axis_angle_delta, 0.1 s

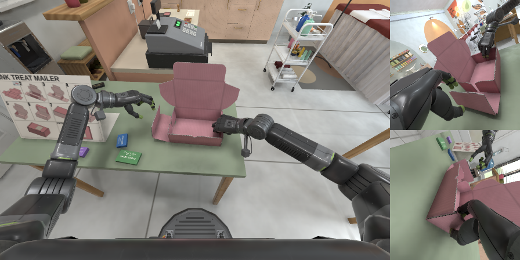R 492 -121 41, 46 1 -89, 26 95 14, 8, tips 12 34 123, 23 56 124, 6 57 124, -10 43 54, -22 42 50. L 525 215 139, 15 -36 -92, -50 77 -38, 50, tips 15 -15 124, 23 -79 125, 7 -80 126, -10 -41 65, -22 -40 58. Base. Head 0 52. Camera 73 1 602, 60 0 -80, 0 -100 0

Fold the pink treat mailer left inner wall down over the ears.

right position: -0.5 -0.2 -2.3; rotation: -0.22 0.97 -0.04 2.5; gripper: 0.0; thumb: 0.4 0.8 -0.2; index: 0.0 0.0 0.0; middle: 0.0 -0.1 0.0; ring: 0.0 -0.1 0.2; little: 0.1 -0.1 0.1
left position: 0.0 2.3 -1.5; rotation: -0.57 -0.41 0.71 9.9; gripper: 5.0; thumb: -0.1 0.0 0.0; index: 0.0 0.0 0.0; middle: 0.0 0.0 0.0; ring: 0.0 0.0 0.1; little: 0.1 0.0 0.1
base: 0.0 0.0 0.0
head: 0.1 0.0
